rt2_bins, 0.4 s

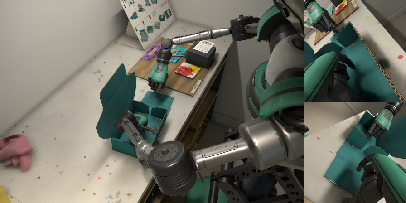R 442 -256 27, 0 7 -100, 6 100 7, 46, tips 15 2 124, 15 82 116, 6 44 74, -10 40 66, -21 39 59. L 453 12 16, 1 0 -100, 8 100 0, 44, tips 14 -7 123, 15 -88 124, 6 -43 74, -10 -40 66, -21 -39 60. Base. Camera 230 690 906, 18 -69 -70, -96 -28 2

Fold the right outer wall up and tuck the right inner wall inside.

0 128 130 110 128 128 128 187 129 141 122 129 121 125 128 128 127 128 128 128 128 128 128 128 128 128 128 128 128 141 128 128 128 128 127 128 128 128 128 128 128 128 128 128 128 128 128 128
